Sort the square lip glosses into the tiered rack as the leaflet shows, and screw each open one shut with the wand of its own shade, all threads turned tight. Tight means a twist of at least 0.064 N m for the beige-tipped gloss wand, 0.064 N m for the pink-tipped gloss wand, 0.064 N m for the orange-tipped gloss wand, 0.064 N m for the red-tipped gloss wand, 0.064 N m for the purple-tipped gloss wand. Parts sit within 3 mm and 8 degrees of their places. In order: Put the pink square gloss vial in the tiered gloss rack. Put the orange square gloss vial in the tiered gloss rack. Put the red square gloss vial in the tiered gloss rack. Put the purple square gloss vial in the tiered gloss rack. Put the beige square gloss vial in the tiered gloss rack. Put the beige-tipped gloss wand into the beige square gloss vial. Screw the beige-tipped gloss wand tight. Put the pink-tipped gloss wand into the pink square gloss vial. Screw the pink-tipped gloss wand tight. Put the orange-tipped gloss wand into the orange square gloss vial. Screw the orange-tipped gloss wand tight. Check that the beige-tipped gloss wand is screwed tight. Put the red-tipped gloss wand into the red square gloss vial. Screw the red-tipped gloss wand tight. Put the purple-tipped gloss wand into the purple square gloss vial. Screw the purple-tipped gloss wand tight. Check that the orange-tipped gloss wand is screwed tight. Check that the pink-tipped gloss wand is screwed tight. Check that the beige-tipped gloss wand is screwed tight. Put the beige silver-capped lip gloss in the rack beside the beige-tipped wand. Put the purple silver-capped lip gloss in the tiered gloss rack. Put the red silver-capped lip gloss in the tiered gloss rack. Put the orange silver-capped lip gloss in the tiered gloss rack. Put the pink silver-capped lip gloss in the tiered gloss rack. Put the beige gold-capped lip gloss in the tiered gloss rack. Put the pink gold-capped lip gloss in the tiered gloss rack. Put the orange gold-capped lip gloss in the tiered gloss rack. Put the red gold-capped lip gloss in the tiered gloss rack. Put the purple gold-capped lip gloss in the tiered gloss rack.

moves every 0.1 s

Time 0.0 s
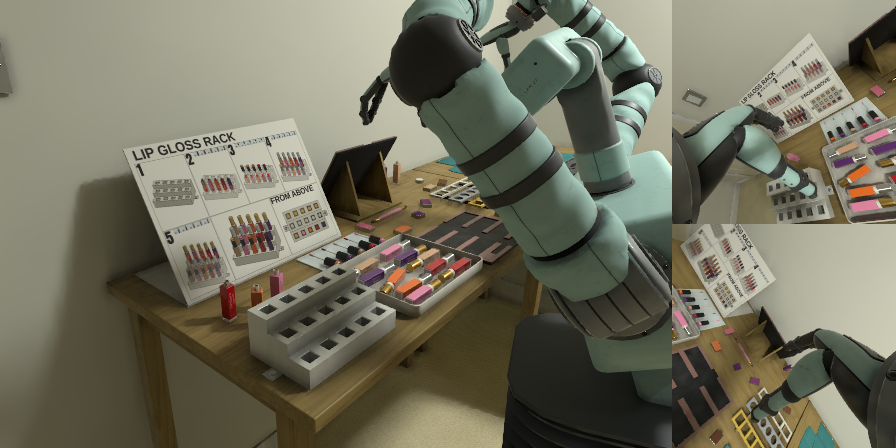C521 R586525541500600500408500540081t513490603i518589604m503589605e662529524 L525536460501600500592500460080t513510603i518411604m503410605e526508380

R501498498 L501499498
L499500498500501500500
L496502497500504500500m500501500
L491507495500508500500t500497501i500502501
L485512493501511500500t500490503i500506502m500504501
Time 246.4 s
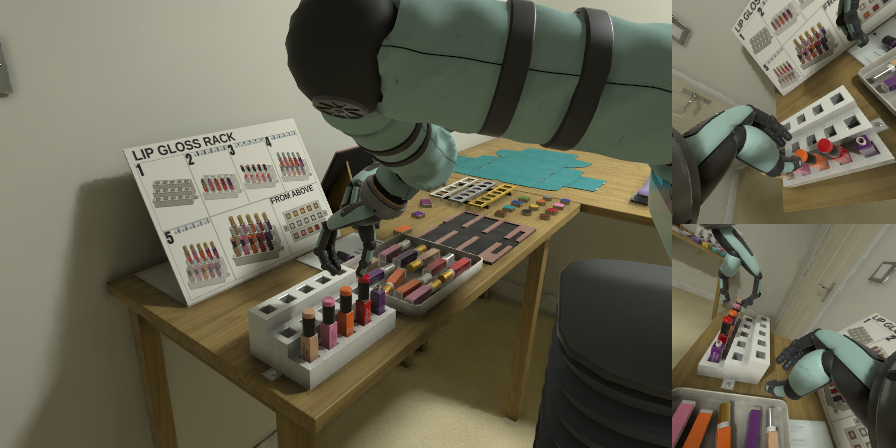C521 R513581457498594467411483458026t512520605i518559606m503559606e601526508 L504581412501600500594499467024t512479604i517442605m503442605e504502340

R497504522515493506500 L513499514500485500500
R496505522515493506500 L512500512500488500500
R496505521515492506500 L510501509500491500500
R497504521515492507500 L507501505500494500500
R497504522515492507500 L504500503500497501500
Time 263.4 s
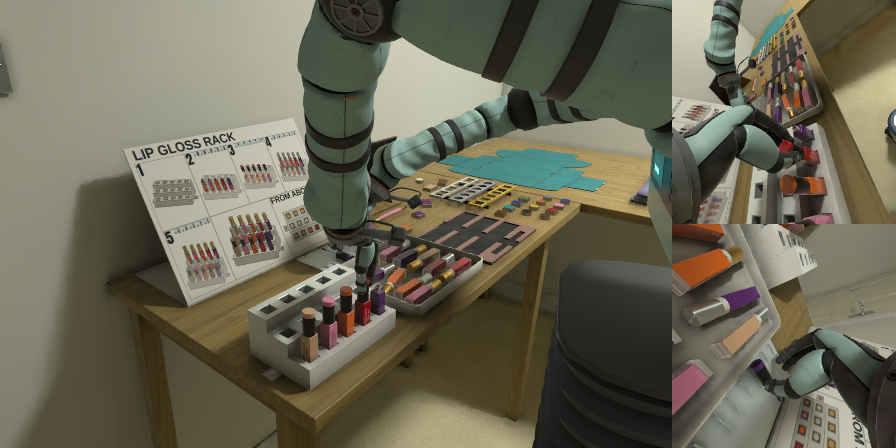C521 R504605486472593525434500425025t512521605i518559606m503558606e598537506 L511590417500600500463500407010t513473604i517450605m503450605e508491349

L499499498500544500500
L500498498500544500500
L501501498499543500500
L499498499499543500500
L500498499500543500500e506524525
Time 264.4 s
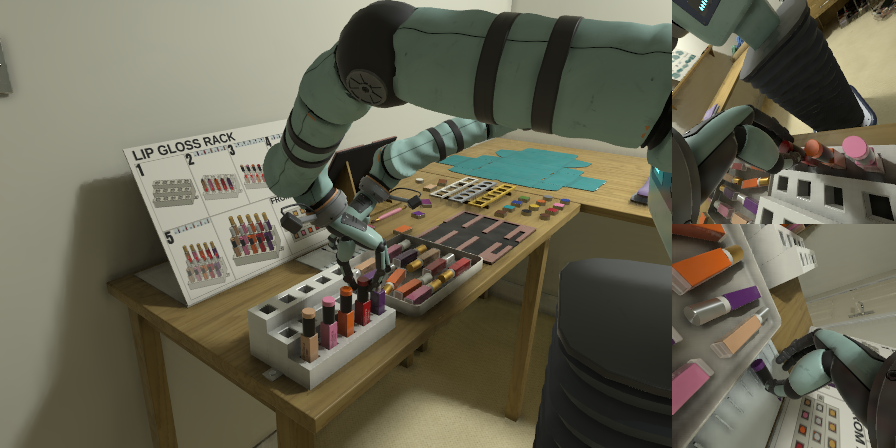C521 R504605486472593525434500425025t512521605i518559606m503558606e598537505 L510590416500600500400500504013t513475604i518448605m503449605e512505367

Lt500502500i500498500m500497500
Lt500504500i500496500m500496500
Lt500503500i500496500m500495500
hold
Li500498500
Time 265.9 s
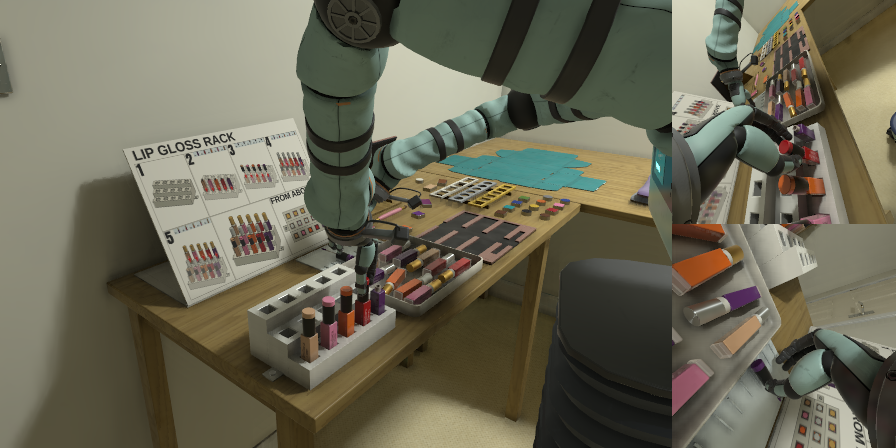C521 R504605486472593525434500425025t512521605i518559606m503558606e598537505 L511591418501600499484499401023t513479604i518443605m503443605e508490348

L500498500500450500500
L500499499500450501500
L500499499500451501500
L500498499500451501500
L500498499500451501500e505511523
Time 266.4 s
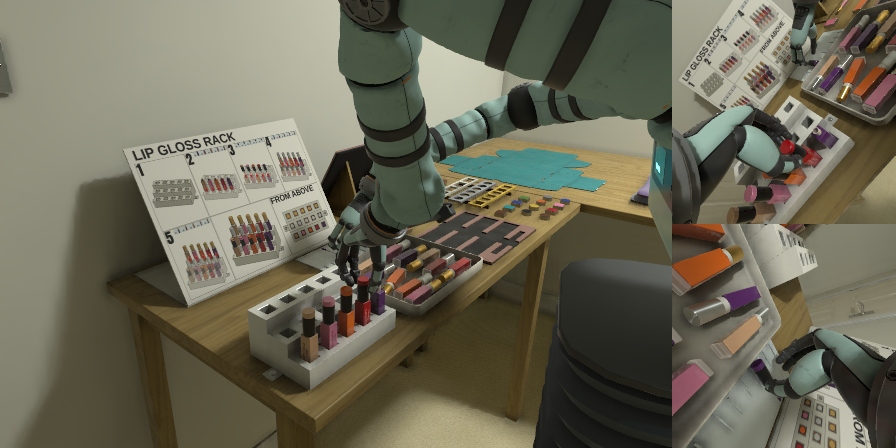C521 R504605486472593525434500425025t512521605i518559606m503558606e598537505 L510590418502600500571499430023t513479604i518443605m503443605e512488356

L501499499499451501500e507513526
L501500499499454500500
L501499499499471501500
hold
hold
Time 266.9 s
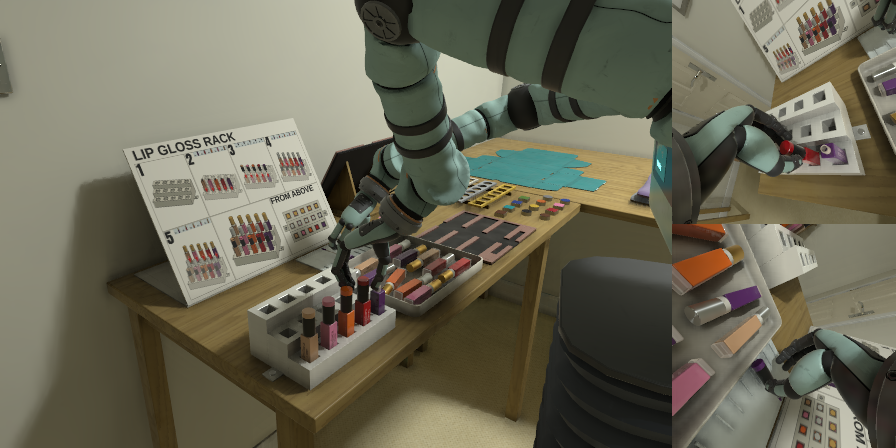C521 R504605486472593525434500425025t512521605i518559606m503558606e598537505 L510590418501600500599499485023t513479604i518443605m503443605e516491367

hold
Lt500496500i500505500m500505500
hold
Lt500496500i500505500m500505500
Lt499497500i500505500m500505500
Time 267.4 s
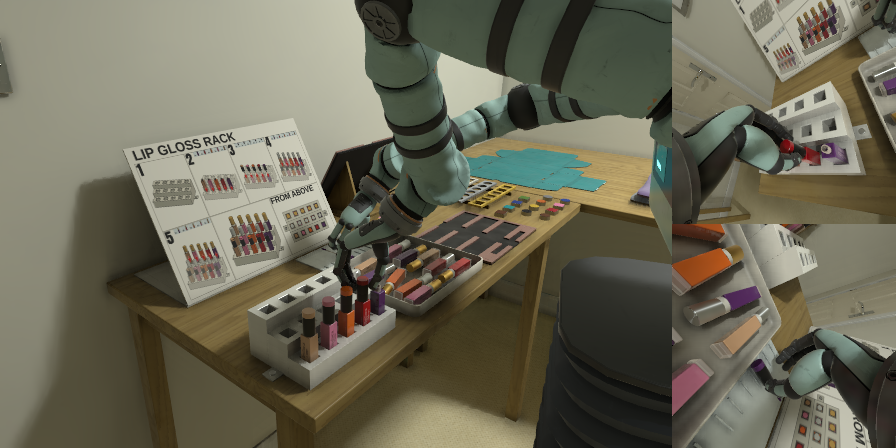C521 R504605486472593525434500425025t512521605i518559606m503558606e598537505 L510590418501600500599499485015t513475604i518447605m503447605e516491367

Lt499501500m500505500
Li500500499m500505500
L501499499501510500500t500501500
L501499499501527500500t501490498i500506498m500501499
L501498498500538500500t502483495i499511497m500502498
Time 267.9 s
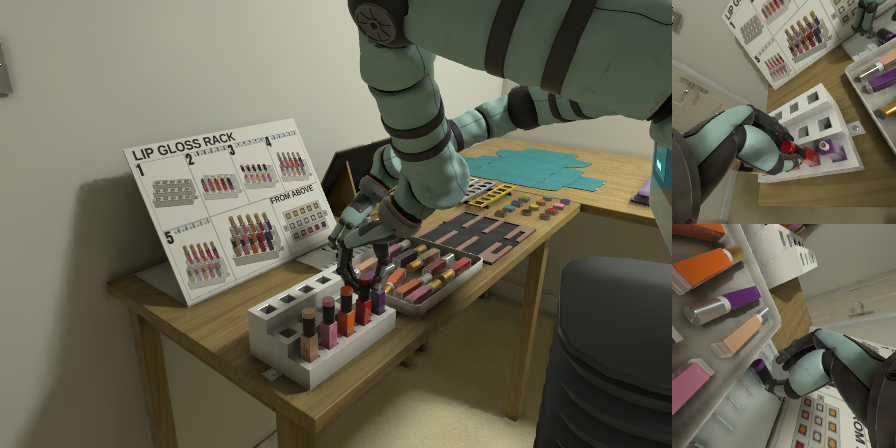C521 R504605486472593525434500425025t512521605i518559606m503558606e598537505 L510590418501600500594499466013t513476604i518449605m503453605e513492363

L501498497500542500500t502482494i499513496m501504497
L501498497501543499500t501482494i499515495m501506497e487502467
L502499498501544499500t501481493i499516494
L501499498500544500500
L501498498500543500500t499481493m500504498
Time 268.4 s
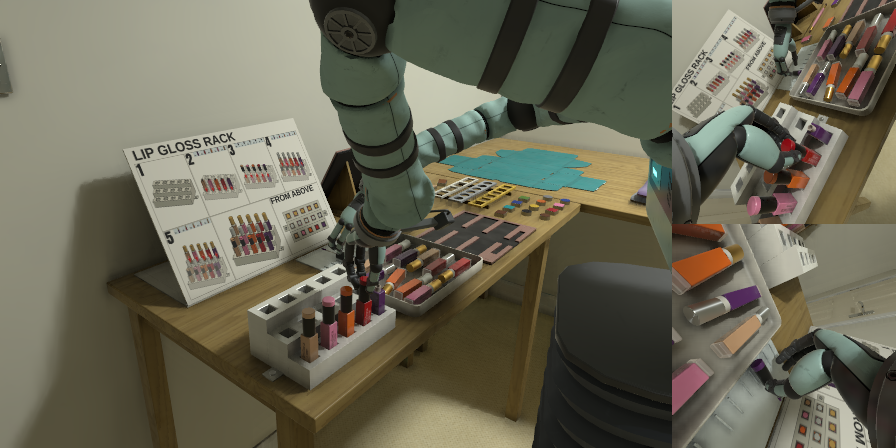C521 R504605486472593525434500425025t512521605i518559606m503558606e598537506 L510591418500600499539499408009t516474604i518449605m504454604e507492347

L502498498500543499500
L501498497500544499500
L501498497501543499500t495481493i500517493
L501499498500543499500t494482493m500501500e501508514
Re498500496 L501499497500543499500
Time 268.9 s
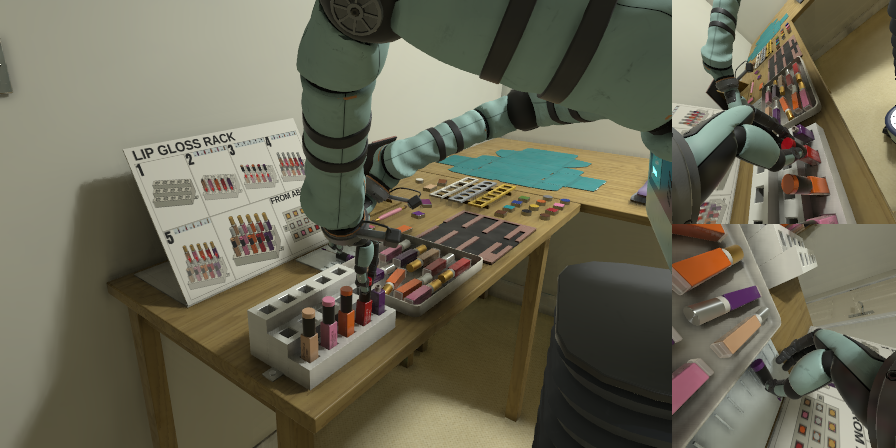C521 R504605486472593525434500425025t512521605i518559606m503558606e598538506 L511590418500600500458500409006t519472604i519448606m503457603e509491351

L501499497499543500500t491483493i498519492m500499501
L501498497500533500500
L503499497499515499500
L502499498t489485494m500496502
L502499498500500500500
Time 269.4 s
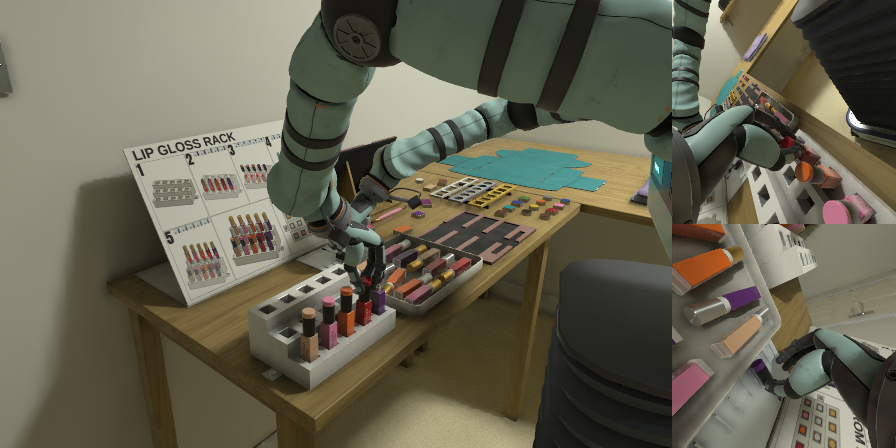C521 R504605486472593525434500425025t512521605i518559606m503558606e598537505 L510590417500600499422500438004t519470603i522448606m503459602e509495356

L502499498
Lt488485493
Lt495493497i497510496m500498501
Lt501500500i500501500m500501500
Lt500501500i500499500m500499500
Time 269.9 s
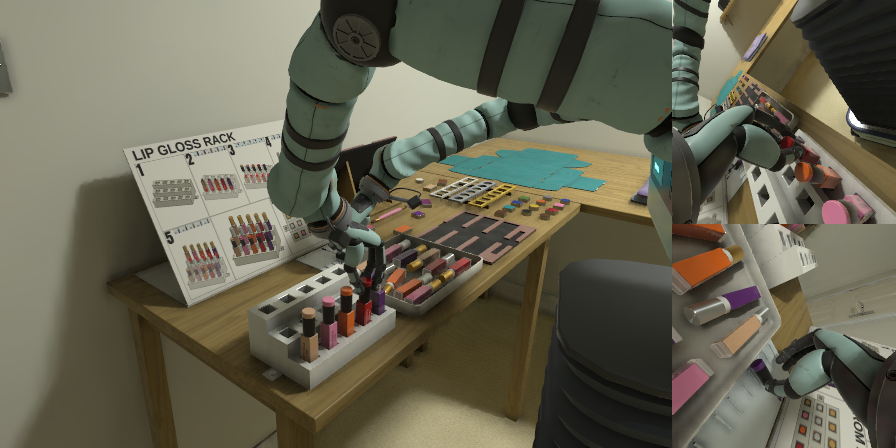C521 R504605486472593525434500425025t512521605i518559606m503558606e598537505 L510591417500600499422500438006t520471603i522447606m503459602e509495356

Lt500501500i500499500m500497500
Lt499502500i500499500m500496501
Lt499502500i500498500m500495501
Lt496508501i499495499m500488502
Lt495506501i497496499m500485503
Lt495504501i497498499m500482503
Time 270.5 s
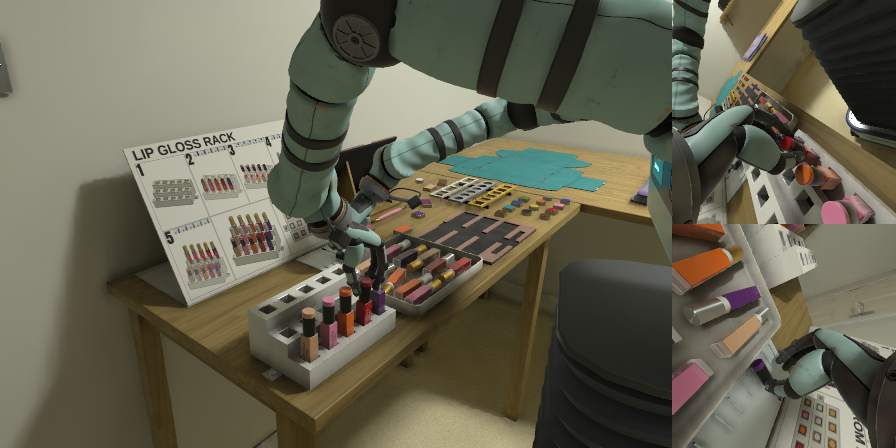C521 R504605486472593525434500425025t512521605i518559606m503558606e598537505 L511591417500600499422500438020t517478604i521442606m503448603e509495356

Lt496501500i498500500m500491502
Li499501500m500499501
Li499501500m500503500
hold
hold
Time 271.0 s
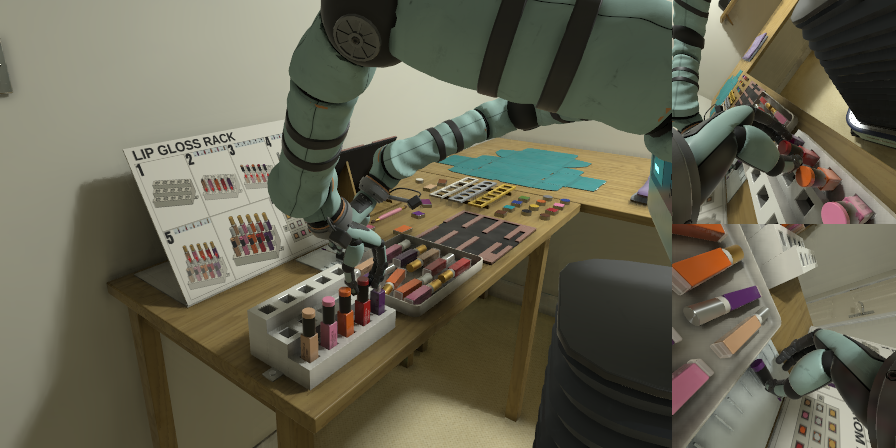C521 R504605486472593525434500425025t512521605i518559606m503558606e598537505 L511591417500600499422500437024t513479604i518442605m503442605e509495356

L500498500
L500498502t499498500i500503500m500503500
Lt499496500i500505500m500505500
Li500505500
Lt500496500i500505500m500505500
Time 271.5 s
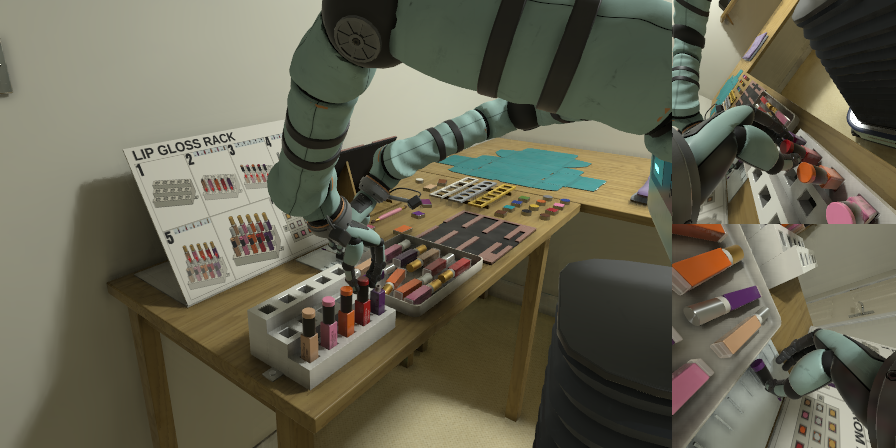C521 R504605486472593525434500425025t512521605i518559606m503558606e598537505 L510590418500600499422500437016t512475604i518447605m503446605e510496357

Lt500497500i500505500m500505500
Lt500501500i500501500m500505500
L501498499500502500500m500505500
L501498499500512500500t501496499i500504499m500500499
L500499498500522500500t501490498i499507498m500500499e499516508
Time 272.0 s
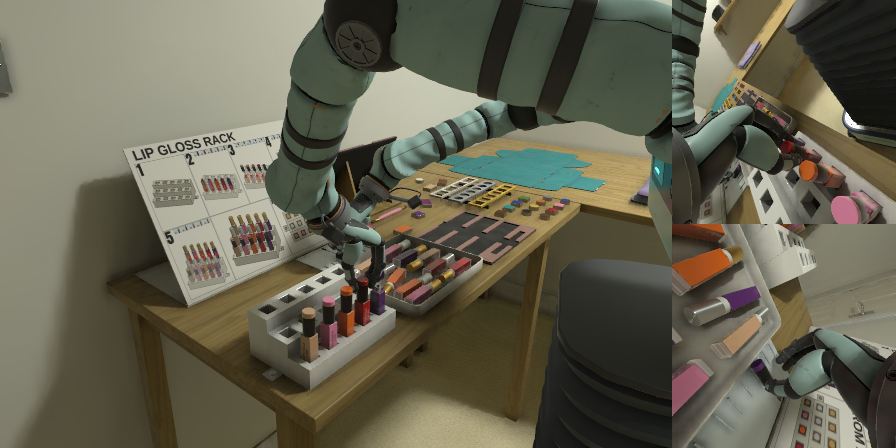C521 R504605486472593525434500425025t512521605i518559606m503558606e598537505 L511590418500600499414500448013t513476604i518449605m503451605e510496358

L500499498500526500500t501487497i499508498m500501499
L500499499500527500500t501487497m500503499
L500498499500527500500t500488496i500510496m501504498
L500499499500525500500t498490497m501503499
L501499499500515500500t497492497i500510496
